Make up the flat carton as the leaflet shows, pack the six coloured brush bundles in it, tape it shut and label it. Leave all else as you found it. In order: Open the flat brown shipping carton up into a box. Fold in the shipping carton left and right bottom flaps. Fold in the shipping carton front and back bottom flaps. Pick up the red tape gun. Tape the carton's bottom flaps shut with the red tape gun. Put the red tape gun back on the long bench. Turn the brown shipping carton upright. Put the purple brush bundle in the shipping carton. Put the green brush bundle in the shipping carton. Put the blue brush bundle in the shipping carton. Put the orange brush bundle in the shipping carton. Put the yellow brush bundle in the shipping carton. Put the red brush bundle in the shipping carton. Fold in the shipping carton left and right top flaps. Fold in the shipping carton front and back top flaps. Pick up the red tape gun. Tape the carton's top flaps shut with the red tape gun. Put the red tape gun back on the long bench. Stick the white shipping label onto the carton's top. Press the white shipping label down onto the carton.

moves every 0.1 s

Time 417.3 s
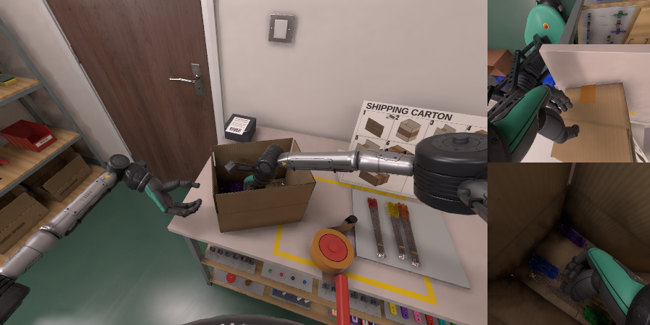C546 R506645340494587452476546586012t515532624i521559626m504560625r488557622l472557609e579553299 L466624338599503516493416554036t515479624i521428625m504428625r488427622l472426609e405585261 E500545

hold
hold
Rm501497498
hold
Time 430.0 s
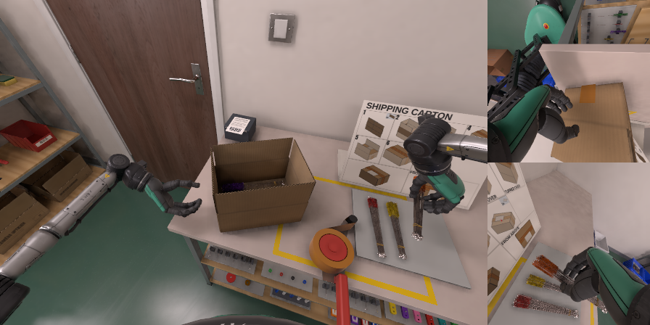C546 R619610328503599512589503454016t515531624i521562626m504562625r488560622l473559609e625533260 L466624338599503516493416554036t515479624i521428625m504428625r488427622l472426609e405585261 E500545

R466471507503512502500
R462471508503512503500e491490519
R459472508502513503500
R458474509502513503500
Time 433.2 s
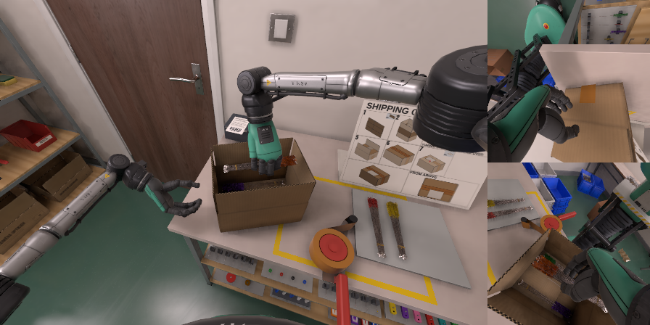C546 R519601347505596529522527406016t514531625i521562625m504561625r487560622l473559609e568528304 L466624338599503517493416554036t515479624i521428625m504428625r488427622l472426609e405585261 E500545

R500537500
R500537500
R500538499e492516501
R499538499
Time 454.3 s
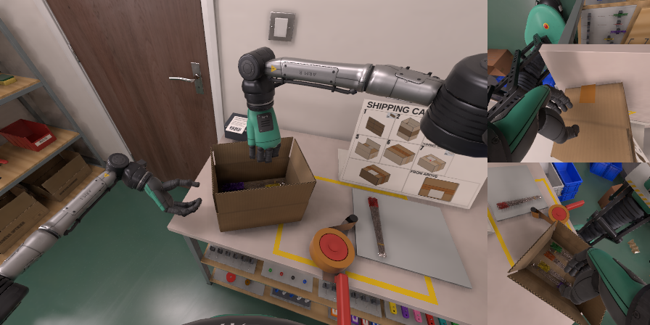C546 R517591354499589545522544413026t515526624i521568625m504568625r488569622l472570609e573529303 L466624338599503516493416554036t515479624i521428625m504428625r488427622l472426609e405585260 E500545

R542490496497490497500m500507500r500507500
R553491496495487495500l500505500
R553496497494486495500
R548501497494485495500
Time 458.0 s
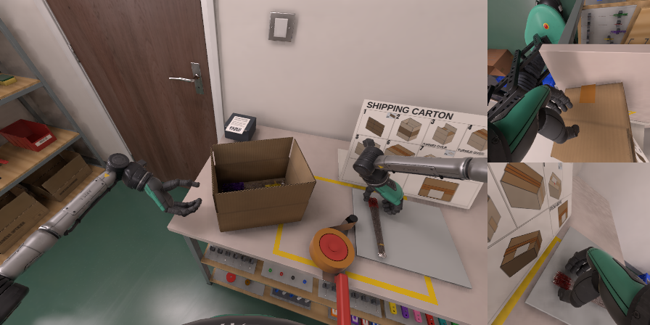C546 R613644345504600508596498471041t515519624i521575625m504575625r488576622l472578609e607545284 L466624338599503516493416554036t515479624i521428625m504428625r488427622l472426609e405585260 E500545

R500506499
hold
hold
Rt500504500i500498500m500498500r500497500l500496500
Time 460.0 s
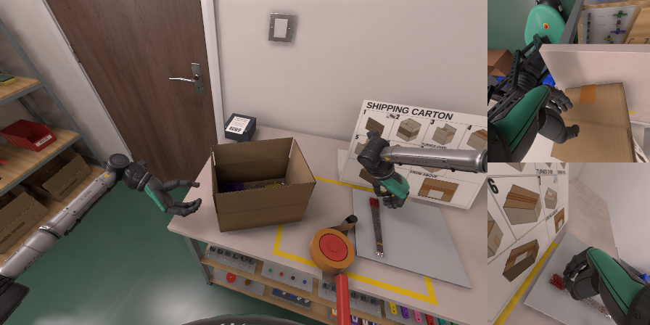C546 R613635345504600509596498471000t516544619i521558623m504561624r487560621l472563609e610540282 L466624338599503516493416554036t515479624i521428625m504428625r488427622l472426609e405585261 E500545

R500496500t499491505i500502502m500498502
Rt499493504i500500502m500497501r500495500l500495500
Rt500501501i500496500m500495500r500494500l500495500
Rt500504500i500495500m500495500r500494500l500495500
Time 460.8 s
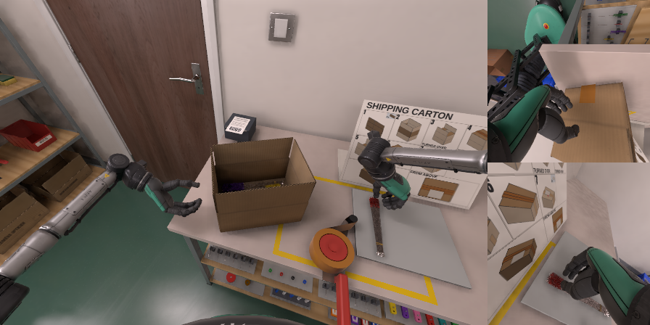C546 R612635343504600508595498470013t515533624i521561625m504561625r487560622l472562609e611540281 L466624338599503516493416554036t515479624i521428625m504428625r488427622l472426609e405585260 E500545

R494506477500502500500t500487500i500513500m500512500r500510500
R495507477500502500500r500510500l500509500
R495507480500502500500
R495507483500502500500
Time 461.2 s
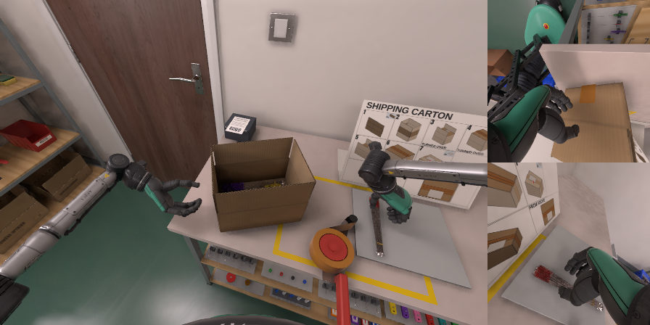C546 R610638334505600509595498468033t515523624i521571625m504571625r487571622l472573609e614540278 L466624338599503516493416554036t515479624i521428625m504428625r488427622l472426609e405585261 E500545

R495508487m500501500
R496509488
R498509491
R499509494
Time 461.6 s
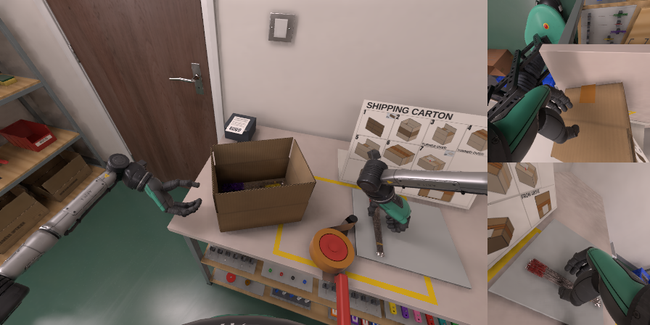C546 R608642329505600508594498467034t515522624i521571625m504571625r487572622l472574609e614541276 L466624338599503516493416554036t515479624i521428625m504428625r488427622l472426609e405585261 E500545

R499508497
R499507499
R500506499
R500505499
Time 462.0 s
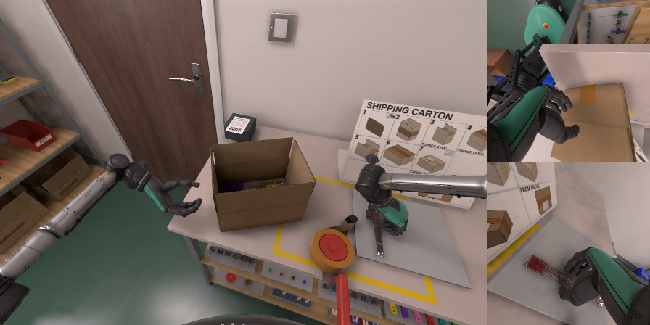C546 R608645329505600508594498467034t515522624i521571625m504571625r487572622l472574609e614543277 L466624338599503516493416554036t515479624i521428625m504428625r488427622l472426609e405585260 E500545

hold
hold
hold
Rt500505500i500495500m500495500r500495500l500495500
hold
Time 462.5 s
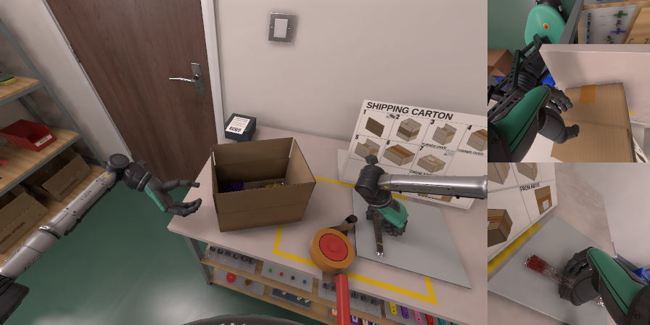C546 R608645329505600508594498467030t515524624i521569625m504569625r487570622l472571609e614543277 L466624338599503516493416554036t515479624i521428625m504428625r488427622l472426609e405585261 E500545

Rt500505500i500495500m500495500r500495500l500495500
Rt500504500i500495500m500495500r500495500l500495500
Rt500504500i500495500m500495500r500495500l500495500
R500500500t500504500i500495500m500495500r500495500l500495500
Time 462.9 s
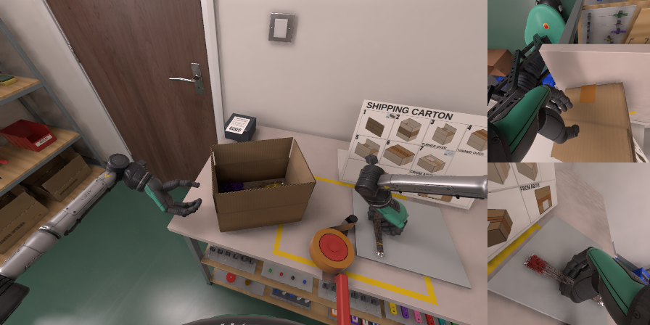C546 R608645329505600508594498467019t515529624i521563626m504563625r487563622l472565609e614543277 L466624338599503516493416554036t515479624i521428625m504428625r488427622l472426609e405585261 E500545

Rt500499500i500495500m500495500r500494500l500495500
Rt500503499i500498499m500499499l500495500
Rt500508498i500498499
hold
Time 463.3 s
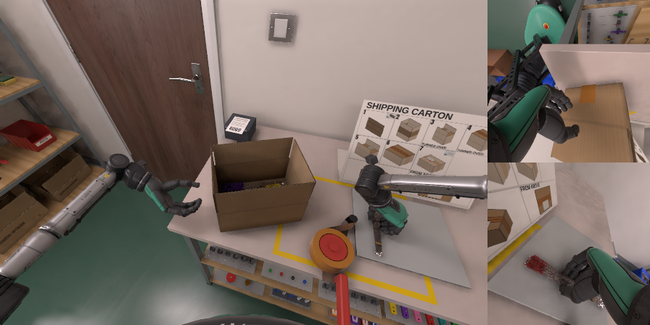C546 R608645329505600508594498467018t515529624i521562625m504562625r487560622l472560609e614543277 L466624338599503516493416554036t515479624i521428625m504428625r488427622l472426609e405585261 E500545

Rt500510498i500497499m500499500l500499500
Rm500498500
Rt500508498
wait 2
R498500494
R496500488
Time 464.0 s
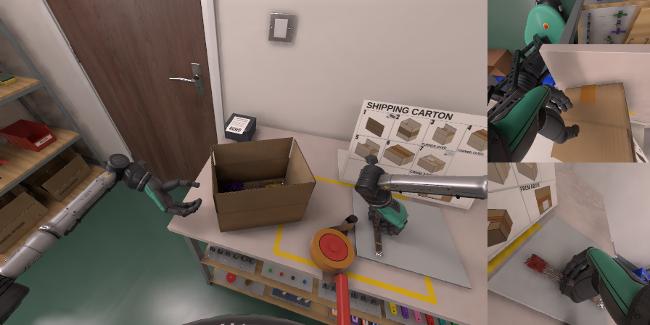C546 R608645328505600508595498467017t515529624i521562625m504562625r487560622l472559609e614543277 L466624338599503516493416554036t515479624i521428625m504428625r488427622l472426609e405585260 E500545

R495500485
R496500485500501500500
R495500485
R495500485
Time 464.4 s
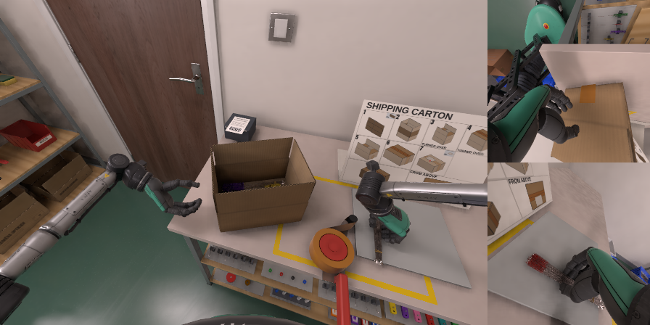C546 R606645322505600509594498467017t516530624i521562625m504562625r487560622l472559609e616543274 L466624338599503516493416554036t515479624i521428625m504428625r488427622l472426609e405585261 E500545

R495500485
R495500485e505503492
R495500485
R495500485
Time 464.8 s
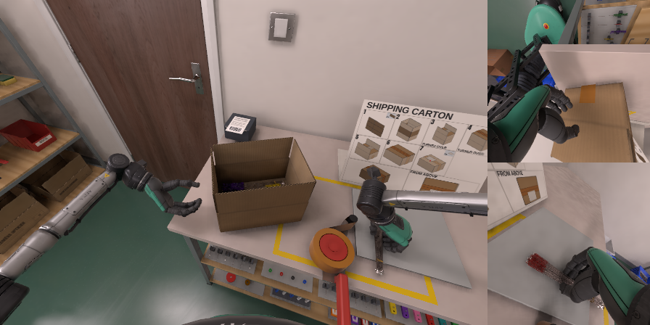C546 R604645316505600508594498467017t516530624i521562625m504562625r487560622l472559609e618543271 L466624338599503516493416554036t515479624i521428625m504428625r488427622l472426609e405585261 E500545

R495500485r500497499
R495500485
R495501485
R494501485
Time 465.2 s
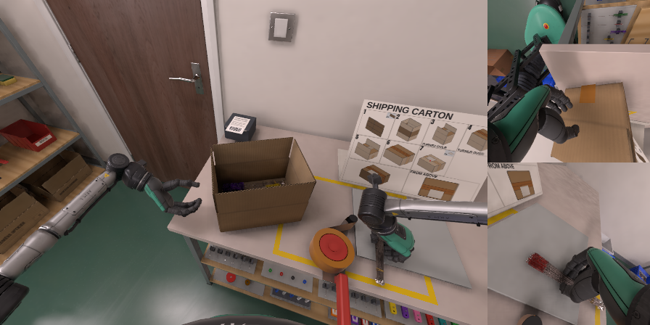C546 R602645309505600508594498467017t516530624i521562625m504562625r487559622l472559609e620543268 L466624338599503516493416554036t515479624i521428625m504428625r488427622l472426609e405585261 E500545

R494501485
R495501485
R497501490
hold
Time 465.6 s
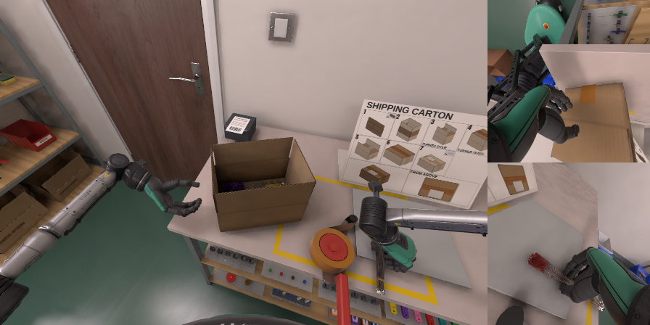C546 R600645304505600509594498467017t516530624i521562625m504562625r487559622l472559609e621543267 L466624338599503516493416554036t515479624i521428625m504428625r488427622l472426609e405585261 E500545

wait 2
Rt499504499i500498500m500499500r500499500
Rt500499500i500499500m500499500r500499500
Ri500501500m500501500r500501500l500501500
Rt500498500i500502500m500502500r500502500l500502500
Rt500498500i500503500m500503500r500503500l500503500
Rt500497500i500503500m500504500r500504500l500504500
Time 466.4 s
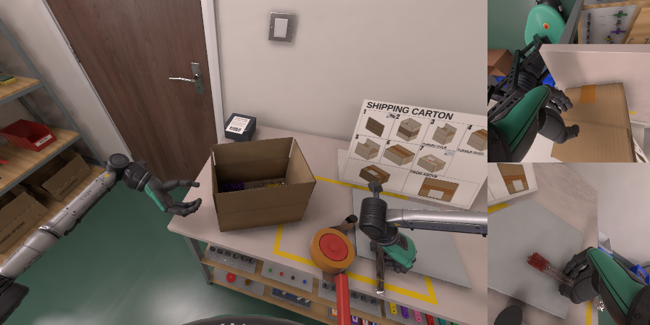C546 R600645304505600508594498467022t516527624i521565625m504563625r487561622l472561609e621543267 L466624338599503516493416554036t515479624i521428625m504428625r488427622l472426609e405585261 E500545

Rt499495500i500505500m500509500r500509500l500509500
Rt499497500i500505500m500510500r500509499l500509500
Rm500509500l500508500
Rr501503500
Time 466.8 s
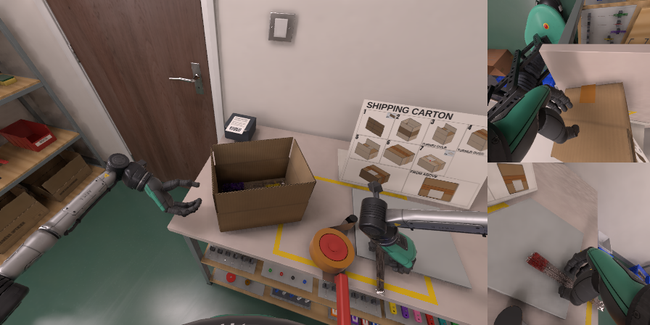C546 R600645304505600508594498467033t516523624i521570625m504573625r487570621l472571609e621543267 L466624338599503516493416554036t515479624i521428625m504428625r488427622l472426609e405585261 E500545

hold
Rm500500501l500501500
hold
Rm500498501
Rm500498500
R498500495m500497500
R495500487500502500500m500497500
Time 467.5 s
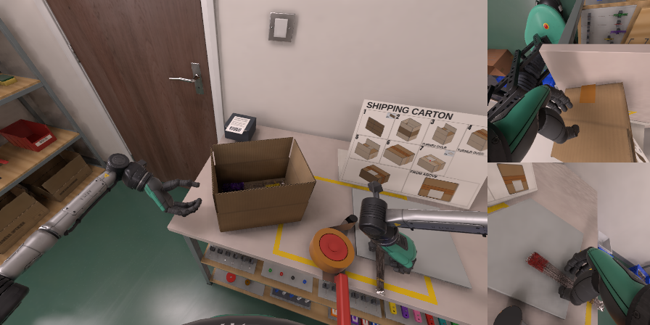C546 R599645303505600508594498467033t515523624i521570625m504572625r488571622l472573609e621543266 L466624338599503516493416554036t515479624i521428625m504428625r488427622l472426609e405585261 E500545

R493500482499503500500
R493500482499503501500m500499500
R495500485499503501500
R495500489
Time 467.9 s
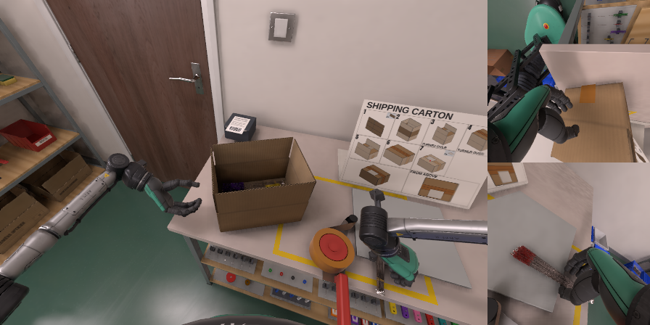C546 R597645296504600507593499463032t515523624i521570625m504570626r488571622l472573609e622544265 L466624338599503516493416554036t515479624i521428625m504428625r488427622l472426609e405585261 E500545

R496501493499502500500
R497503495
R498504497
R499503499
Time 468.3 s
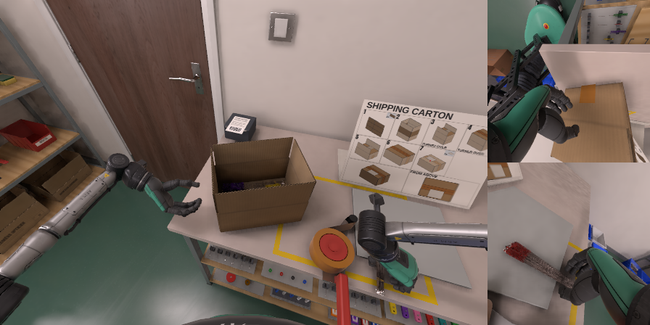C546 R596646294505600506592498461032t515523624i521570625m504570625r488571622l472573609e621545265 L466624338599503516493416554036t515479624i521428625m504428625r488427622l472426609e405585260 E500545

R500502500
hold
hold
hold
Rt500505500i500495500m500495500r500494500l500495500
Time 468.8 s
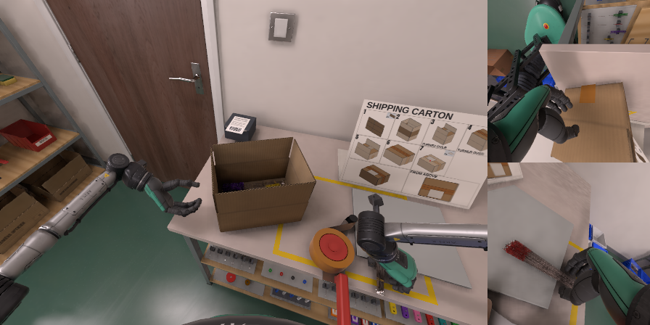C546 R595647294504600506592498461032t515523624i521570625m504570625r488571622l472573609e621545265 L466624338599503516493416554036t515479624i521428625m504428625r488427622l472426609e405585261 E500545

hold
Rt500505500i500495500m500495500r500494500l500495500
Rt500505500i500494500m500494500r500494500l500495500
Ri500495500m500495500r500494500l500495500
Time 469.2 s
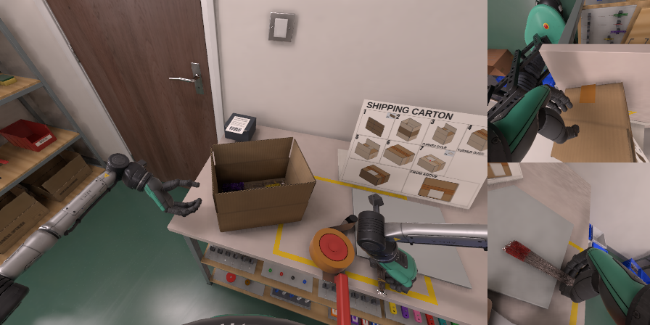C546 R595647294505600506592498461018t516530625i521563626m504563626r488563622l472566609e621545265 L466624338599503516493416554036t515479624i521428625m504428625r488427622l472426609e405585261 E500545

Rt500504500i500494500m500494500r500494500l500495500
Rt499500500i500499500m500497500r500494499l500495500
Rt500507498i499496499m500499499l500494500
Rt501515495i499494497m500498498r500498499
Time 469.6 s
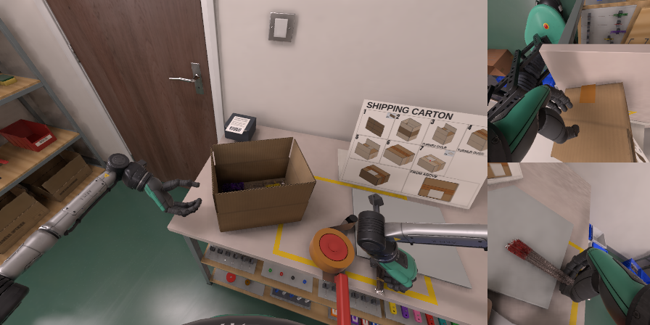C546 R595647294504600506592498461016t516529625i521561626m504560626r488558622l472559609e621545265 L466624338599503516493416554036t515479624i521428625m504428625r488427622l472426609e405585261 E500545

Rt501520494i499491497m500497498
Rt501518494r500498499
Ri500489497m500496499
hold
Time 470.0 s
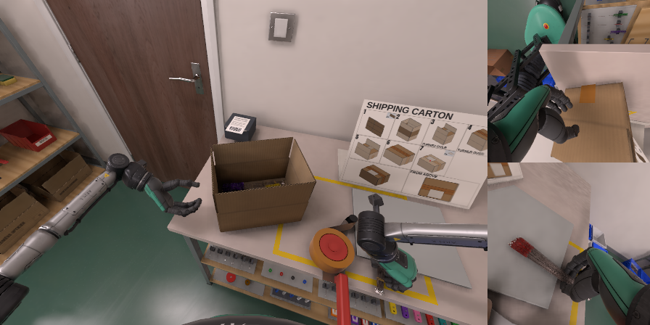C546 R595647294505600506592498461014t516532624i521562626m504561625r487559622l472557609e621545265 L466624338599503516493416554036t515479624i521428625m504428625r488427622l472426609e405585261 E500545

Rt500516495m500495498
hold
R500498500
R500495500
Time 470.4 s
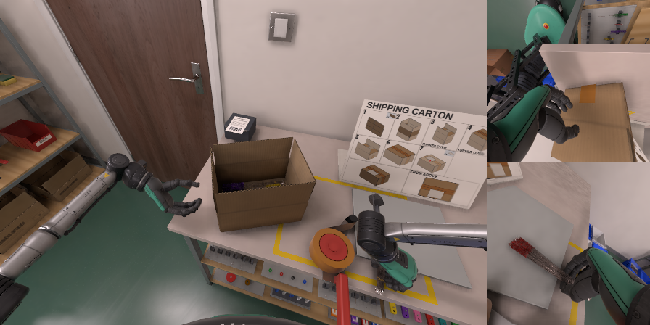C546 R596646294505600506592498461014t516532624i521562626m504560625r487558622l472557609e621545265 L466624338599503516493416554036t515479624i521428625m504428625r488427622l472426609e405585260 E500545

R500492500
R500491500
R500490500
R500489500
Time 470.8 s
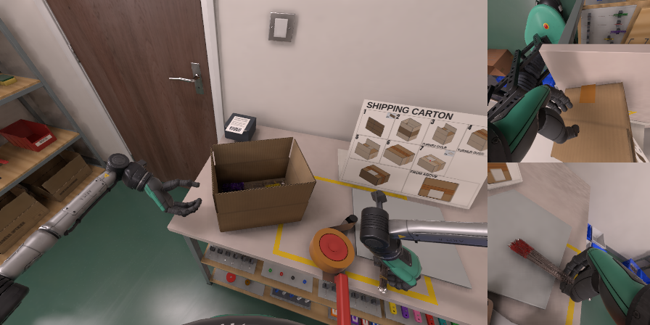C546 R596642294504600506592498461014t516532624i521562626m504560625r487558622l472557609e622543263 L466624338599503516493416554036t515479624i521428625m504428625r488427622l472426609e405585261 E500545

R500488501
R500487502
R501485503
R501484503
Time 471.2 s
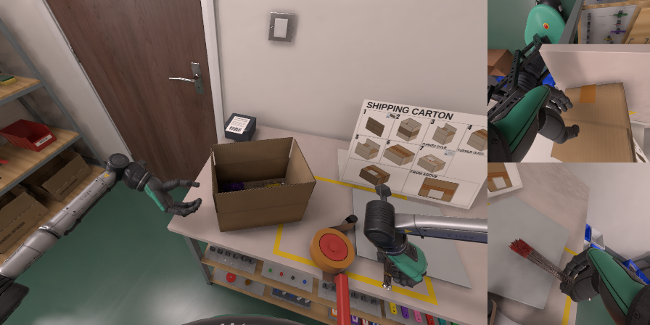C546 R596637295504600506592498461014t516532624i521562626m504560625r487558622l472557609e624542261 L466624338599503516493416554036t515479624i521428625m504428625r488427622l472426609e405585260 E500545

R501488503
R500494501t499517495i499489496
hold
hold
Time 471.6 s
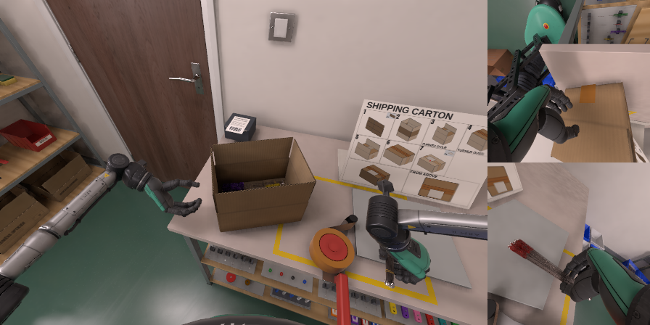C546 R596634295504600506592498461014t515531624i521561626m504560625r487558622l472557609e624541260 L466624338599503516493416554036t515479624i521428625m504428625r488427622l472426609e405585261 E500545

hold
R499487502500497500500
R497475503500495500500
R495468504500494501500
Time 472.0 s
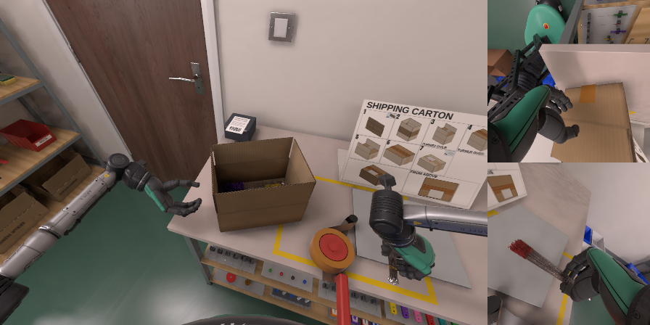C546 R595628296504600506594498465014t515531624i521561626m504560625r487558622l472557609e625539258 L466624338599503516493416554036t515479624i521428625m504428625r488427622l472426609e405585260 E500545

R494470504500495501500
R493472506500495500500
R492474506499494500500
R491476506499494501500e500492500
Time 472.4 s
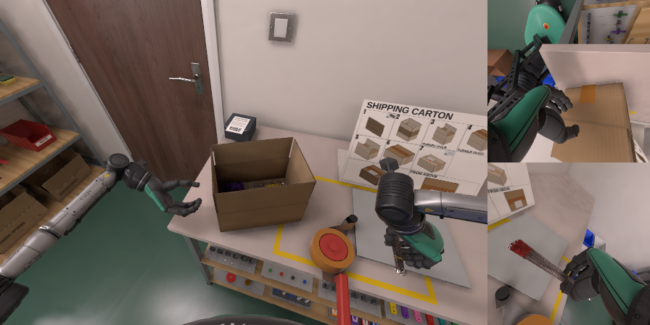C546 R592616298502600505596499473014t515531624i521561626m504560625r487558622l472557609e626537255 L466624338599503516493416554036t515479624i521428625m504428625r488427622l472426609e405585260 E500545

R491477506499494501500
R490479507499491501500
R490481507499487501500t499517494m501497499r500499500
R488482508499484502500
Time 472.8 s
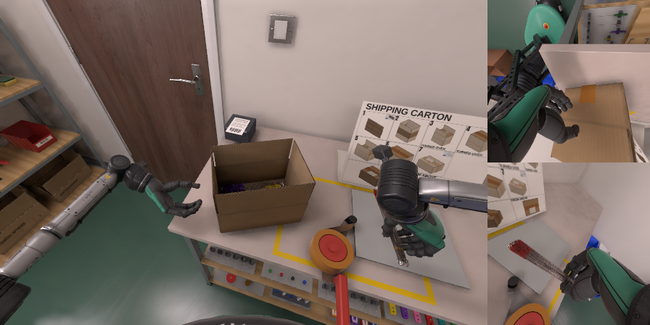C546 R588609301500600504599501488014t515531624i521561626m504560625r487559622l472557609e626535255 L466625338599503516493416554036t515479624i521428625m504428625r488427622l472426609e405585261 E500545

R487482510499484502500
R486483510499484502500r501497499
R485483511499484502500
R484484512498483502500
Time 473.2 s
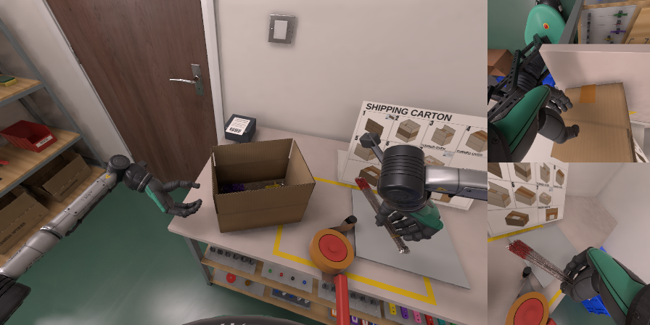C546 R581602306496600502599504512014t515531624i521561626m504560625r488559622l472557609e626533256 L466625338599503516493416554036t515479624i521428625m504428625r488427622l472426609e405585261 E500545

R484484513498483502500
R483485513499484503500
R483487513499484503500
R482488514499484502500e496492509 Le500501500
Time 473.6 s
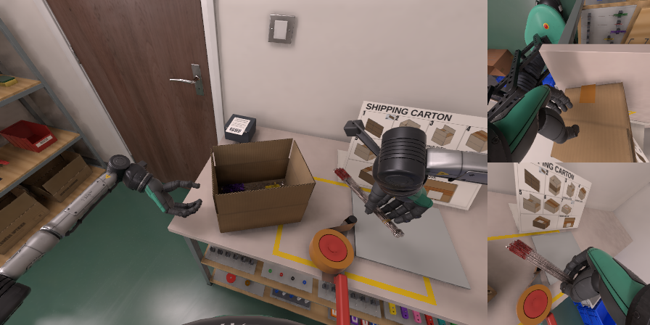C546 R574596311493600498593508535014t515531624i521561626m504560625r488559622l472557609e625531259 L466625338599503516493416554036t515479624i521428625m504428625r488427622l472426609e405585261 E500545

R482488514499484502500
R482489513499484502500
R483491512498483502500
R484493512499483503500
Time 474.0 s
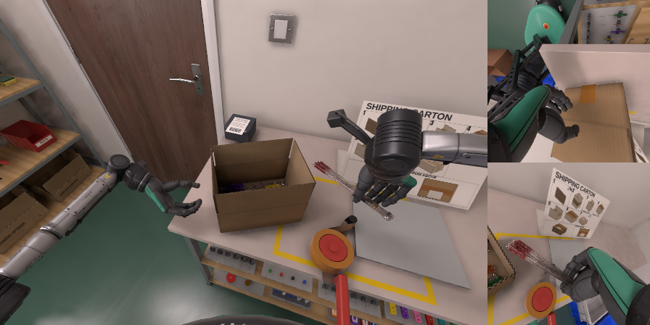C546 R567592316491599493582511556014t515531624i521561626m504560625r488559622l472557609e623528263 L466625338599503516493416554036t515479624i521428625m504428625r488427622l472426609e405585261 E500545

R484494513499484503500
R483494513499484502500
R483493514499484502500
R482493514499484503500
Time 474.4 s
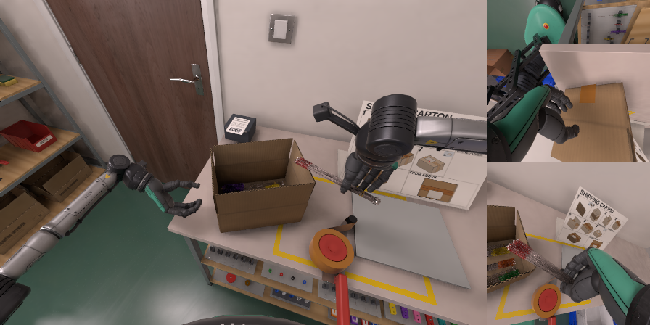C546 R560589322490599489567515573014t515531624i521561626m504560625r488559622l472557609e622527266 L466625338599503517493416554036t515479624i521428625m504428625r488427622l472426609e405585261 E500545

R481494514499484503500
R481495514499484502500
R481496515499483502500e492494511
R480496515499483503500
